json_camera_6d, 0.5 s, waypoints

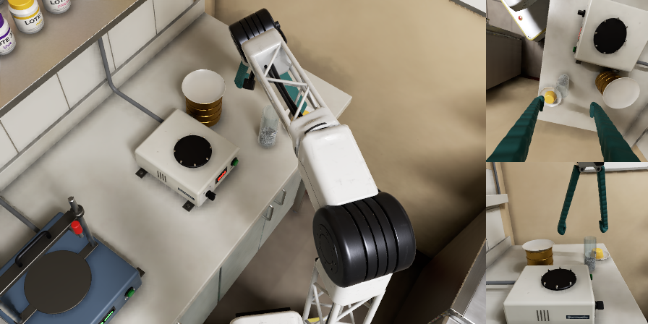R 79 -200 1513, 13 17 98, -87 -44 19, 161. Camera 2250, 6 -52 -85
{"arm": {"position": [0.079, -0.200, 1.513], "rotation": [-0.467, 0.880, -0.092, -0.875, -0.444, 0.192], "gripper": 0.161}}

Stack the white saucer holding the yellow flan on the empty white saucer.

{"arm": {"position": [0.192, -0.153, 1.638], "rotation": [-0.642, 0.766, -0.033, -0.735, -0.604, 0.309], "gripper": 0.161}}
